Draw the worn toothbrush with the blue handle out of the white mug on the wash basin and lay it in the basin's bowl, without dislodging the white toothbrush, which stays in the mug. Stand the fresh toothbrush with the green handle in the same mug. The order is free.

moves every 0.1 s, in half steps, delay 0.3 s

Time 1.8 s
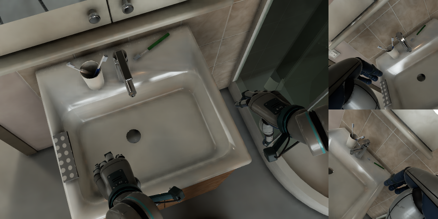C569 R552690314500600500452500588093t515490622i521603619m504605623r487605619l472601598e638682270 L476690279500600500548500412093t515510622i521397619m504395623r487394619l472398598e445691199

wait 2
Li501500500r500508502l500502501
Li502500500m501500500r500536501l501519507
Lm502500500r501558485l504543503
Li502500500r503562465l508561482
Lr504541461l509550468
Lr503518471l507528470
Ll503508486
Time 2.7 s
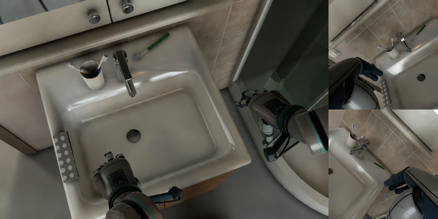C569 R552690314500600500452500588093t515490622i521603619m504605623r487605619l472601598e638682270 L476690279500600500548500412093t515510622i523397619m505395623r487427621l473417605e445691199

Lt500499500i500501500m500501500l502502493
L493510513507498497500t500496501m500502501r500501496
L483524535514496491500t500488502i500505502m500506501r500502496l502501496e469540520
L471538555523494484500t500494501i500502501m500503500r500500498l501500499e458560526
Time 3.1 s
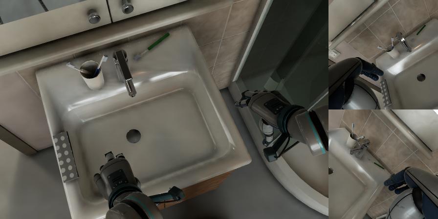C569 R552690314500600500452500588093t515490622i521603619m504605623r487605619l472601598e638682270 L476690279500600500548500412093t515510622i524397619m506395623r491468582l481466575e445691199

L460548570530490481500t500481502i499508503m500510501r500501497l501501497e458568514
L458554579533488480500t500501498i500502500m500502499r500499500l500500501
L461556582535490478500t500502498i500504501m500503499
L461558586537490477500t500505498i500503501m500501499
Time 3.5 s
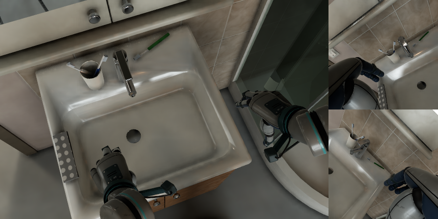C569 R552690314500600500452500588093t515490622i521603619m504605623r487605619l472601598e638682270 L473695287506599510551505414087t515502623i524400620m506399624r491469578l482468570e440698202

L458558588539488477500t500501500i500502501m500501500
L459560592539488477500t500487500i500507501m500506500r500501497l501500498
L461560594539488477500t500496500i500504501r500501500l501499500
L461562594539488477500i500504501
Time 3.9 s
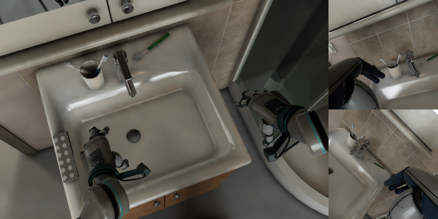C569 R552690314500600500452500588093t515490622i521603619m504605623r487605619l472601598e638682270 L466705303518593532558516420082t515500622i524404621m506403623r491469578l481468570e433712202

L459564592539488477500t500500499i500505501m500505500r500500501
L459566592542488476500t500499500i500506500m500505500
L459566592542488476500t500496500i500504500m500505500
L465562595537488479500t500492500i500502500m500505500
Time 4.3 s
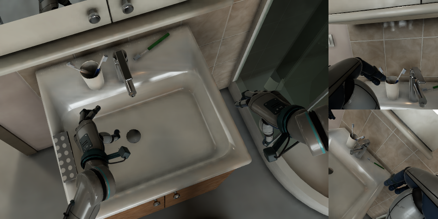C569 R552690314500600500452500588093t515490622i521603619m504605623r487605619l472601598e638682270 L456719326529574561570527434070t515494622i524410623m506409623r491469578l482468570e431721203

L470558602532490482500t500496500i500504500m500505500e505530580
L481546598525492487500t500492500i500505500m500505500
L486540593516494489500t500499500i500504500m500505500
L493524576511496494500t500499500i500504500m500505500
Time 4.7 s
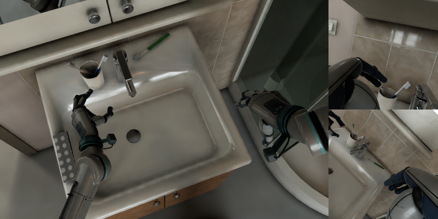C569 R552690314500600500452500588093t515490622i521603619m504605623r487605619l472601598e638682270 L447732347533548581580531449061t515491622i524415623m506414623r491469578l482468570e430726212

L499514557507498497500t500499500
L501504535t500498500
L499500514t500496500
Lt500494499i500504500m500504499r500500498l500500499
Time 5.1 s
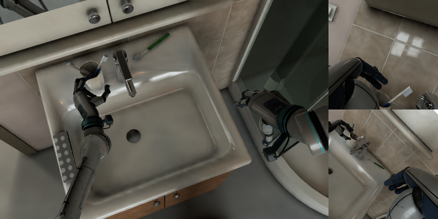C569 R552690314500600500452500588093t515490622i521603619m504605623r487605619l472601598e638682270 L444740367534534588584531456051t515486622i524420623m506421623r491469578l482468570e433731229

Lt500501500i500501500m501500500r500500499l500500501
Lt500501500i500502500m501501500l500500501
L500502512t500501500i500502500m500501500
L496506532t500493499i500505499m500504499r500500498l501500499
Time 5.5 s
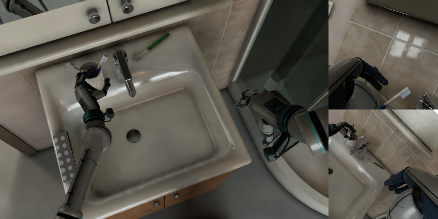C569 R552690314500600500452500588093t515490622i521603619m504605623r487605619l472601598e638682270 L444740371534533588584531456045t515483622i524423623m506423623r491469578l482468570e435732233

L495510544t500495500i500505500m500505500r499500500l501500500
L499514549t500495500i500504500r499500500
L502512543t500497501i500503501m500503501r500500501l500500501
L505510536t500497500i500503500m500504500
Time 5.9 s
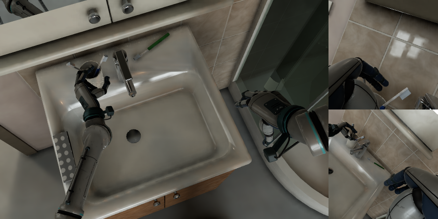C569 R552690314500600500452500588093t515490622i521603619m504605623r487605619l472601598e638682270 L443741374534533588584531456042t515482622i524426623m506425622r491469578l482468570e436732236

L506508524t500496500m500503500
Lt500497499i500503499r500500499
Lt500492498i500504499m500503499r500501497l501500498
Lt500498500i500502500m500501500r500500499l501500500
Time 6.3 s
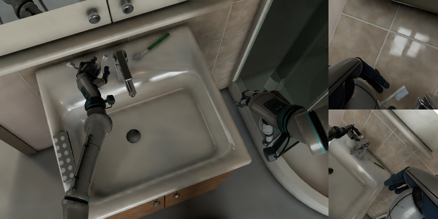C569 R552690314500600500452500588093t515490622i521603619m504605623r487605619l472601598e638682270 L443743384534533588584531456031t515477622i524431623m506430623r491469578l481468570e441733245

Lt500495499i500503500m500503499r500501497l501500498
Lt499499501m500504500r500500501l500499502
Lt500498501i500504500
Lt500498501m500503501
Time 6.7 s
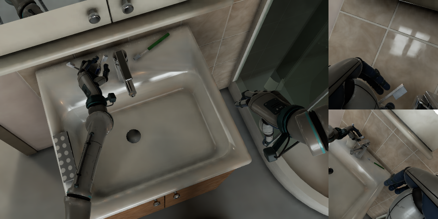C569 R552690314500600500452500588093t515490622i521603619m504605623r487605619l472601598e638682270 L444744385533533588585531457022t516471621i524435622m506433622r491469577l482468569e441734246

Lt500497501i500503500m500503501
Lt500496500i500504499m500504500
Lt500495500i500505499m500505500
Lt500495500m500505500
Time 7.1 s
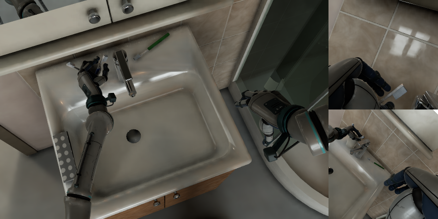C569 R552690314500600500452500588093t515490622i521603619m504605623r487605619l472601598e638682270 L444744385533533588585531457018t515469622i524437623m506437622r491469578l482468570e441734246

Lt500496500i501500500m500505500
Lt500495500i500504499m500505500
Lt500500499m500500499
Li500505498m500500499
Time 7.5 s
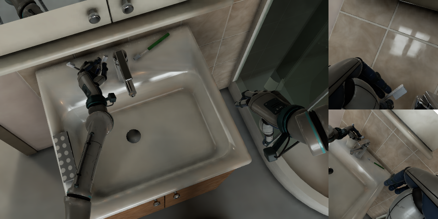C569 R552690314500600500452500588093t515490622i521603619m504605623r487605619l472601598e638682270 L444744385533533588585531457007t515464622i524442622m506442623r491469578l482467571e441734246

Lt500494498i499501500m499504498r500500499l501500500
Lt501487496i499503499m499507498r500501497l501501498
Lt502482494i498505499m499509497r500501496l502501496
Li498507498m499510496r500501496
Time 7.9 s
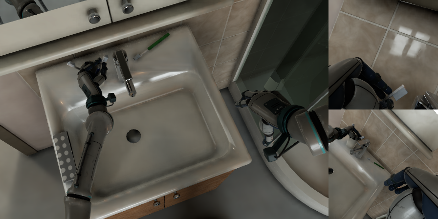C569 R552690314500600500452500588093t515490622i521603619m504605623r487605619l472601598e638682270 L444744385533533588585531457006t515464622i524445621m507443623r491469578l482467571e441734246

Li498508497r500501496l502501496
Lt501487495m500511495r500501496l501501496
L503488496504502499500r500501496
L505466493509504496500i499507498r500501496l501501496
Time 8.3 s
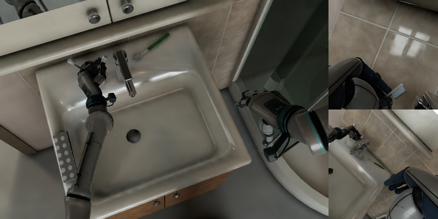C569 R552690314500600500452500588093t515490622i521603619m504605623r487605619l472601598e638682270 L444744385533533588585531457001t515460621i524444621m506444624r492470575l483468567e441734246

L509446487513504494500r500501496l501500496
L509436484515504495500
L514438482515506495500r500501496l501500497e491502486
L514440482515506495500r500501496l500500498e491504484
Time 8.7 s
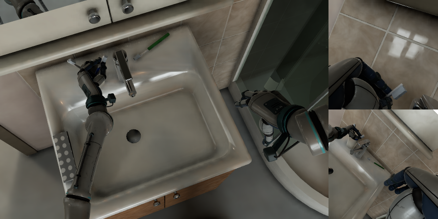C569 R552690314500600500452500588093t515490622i521603619m504605623r487605619l472601598e638682270 L444742384534531589584532456000t515460622i523445621m507445623r492471572l483469563e441734245

L512440482516506493500e492502488
L514434480516508493500e493500486
L517436467506506499500m498510495r500499497l500499499e487482473
L523442447495504507500
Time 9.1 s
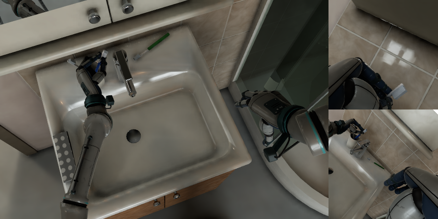C569 R552690314500600500452500588093t515490622i521603619m504605623r487605619l472601598e638682270 L447727380539518590584533457000t515460622i524445621m508445623r492472568l484470558e439734242

L520472439481502515500
L512514441467500522500
L499550451460500525500
L490574459458500526500
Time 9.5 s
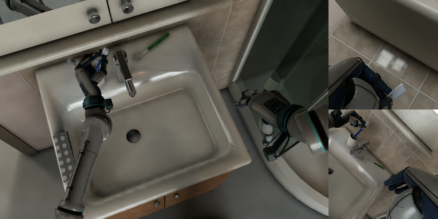C569 R552690315500600500452500588093t515490622i521603619m504605623r487605619l472601598e638682270 L451713373543514589582535455000t515460622i524445621m507445623r492472565l483469557e436729236

L486584467458500526500
L491586472458498528500e504478491
L501586474458498528500
L507590475456500528500
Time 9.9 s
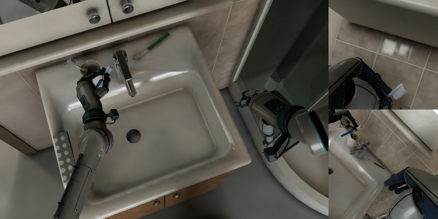C569 R552690314500600500452500588093t515490622i521603619m504605623r487605619l472601598e638682270 L452723361538544582577535446000t515460622i524445621m507445623r492472565l483469556e434718225

L510590480456500528500
L516592483458498526500
L523592486458498526500
L531590490458500528500
